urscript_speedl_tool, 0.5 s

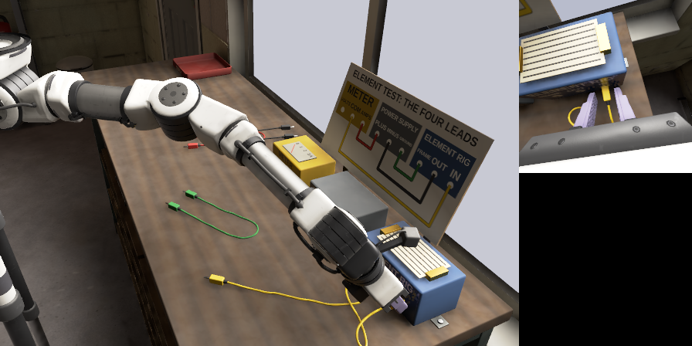R 228 622 565, 52 82 23, 42 0 -91, 32. Base. Camera 671, 0 54 84, 100 0 0

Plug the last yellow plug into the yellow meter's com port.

speedl(in_tool([-0.051, -0.091, -0.131, 0.56, 0.01, -0.78]), a=5)
rq_move(171)
set_base([0.000, 0.000, 0.000])
